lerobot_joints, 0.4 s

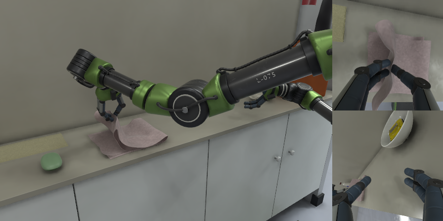R joints 8 3 106 92 -61 77, 638 -112 85, 74 52 -42, 0 -63 -77, 70, tips 0 -44 145, 12 43 147, -12 43 147. L joints 34 55 54 52 -112 69, 711 498 108, 33 -9 -94, 0 -100 10, 0, tips 0 13 145, 12 -3 147, -12 -3 146. Torso joints 530. Camera -109 766 436, 80 -49 -35, -53 -85 -1
{"right_j1.pos": 7.6, "right_j2.pos": 2.7, "right_j3.pos": 105.6, "right_j4.pos": 91.5, "right_j5.pos": -60.6, "right_j6.pos": 76.9, "right_grip.pos": 55, "right_thumb_x.pos": 0.0, "right_thumb_y.pos": -44.0, "right_thumb_z.pos": 145.1, "right_index_x.pos": 11.5, "right_index_y.pos": 43.0, "right_index_z.pos": 146.7, "right_middle_x.pos": -11.5, "right_middle_y.pos": 43.0, "right_middle_z.pos": 146.7, "left_j1.pos": 33.5, "left_j2.pos": 54.6, "left_j3.pos": 53.8, "left_j4.pos": 52.3, "left_j5.pos": -112.0, "left_j6.pos": 69.3, "left_grip.pos": 0, "left_thumb_x.pos": 0.0, "left_thumb_y.pos": 13.4, "left_thumb_z.pos": 145.2, "left_index_x.pos": 11.5, "left_index_y.pos": -2.6, "left_index_z.pos": 147.0, "left_middle_x.pos": -11.5, "left_middle_y.pos": -2.6, "left_middle_z.pos": 146.0, "t1.pos": 530.4}

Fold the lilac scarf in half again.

{"right_j1.pos": 7.6, "right_j2.pos": 2.7, "right_j3.pos": 105.6, "right_j4.pos": 91.5, "right_j5.pos": -60.6, "right_j6.pos": 76.9, "right_grip.pos": 55, "right_thumb_x.pos": 0.0, "right_thumb_y.pos": -43.8, "right_thumb_z.pos": 145.1, "right_index_x.pos": 11.5, "right_index_y.pos": 43.5, "right_index_z.pos": 146.7, "right_middle_x.pos": -11.5, "right_middle_y.pos": 42.8, "right_middle_z.pos": 146.8, "left_j1.pos": 29.0, "left_j2.pos": 49.2, "left_j3.pos": 70.6, "left_j4.pos": 56.3, "left_j5.pos": -113.8, "left_j6.pos": 81.0, "left_grip.pos": 0, "left_thumb_x.pos": 0.0, "left_thumb_y.pos": 4.4, "left_thumb_z.pos": 141.7, "left_index_x.pos": 11.5, "left_index_y.pos": 4.6, "left_index_z.pos": 143.9, "left_middle_x.pos": -11.5, "left_middle_y.pos": 2.4, "left_middle_z.pos": 143.7, "t1.pos": 530.4}
